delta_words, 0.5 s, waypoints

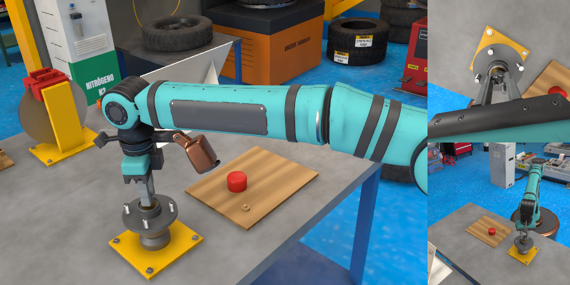R -182 547 704, 0 100 1, 8 -1 100, 26. Camera 689, -4 51 86, 100 7 0

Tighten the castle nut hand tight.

R down 1 near 1 tipaway 0 open 14
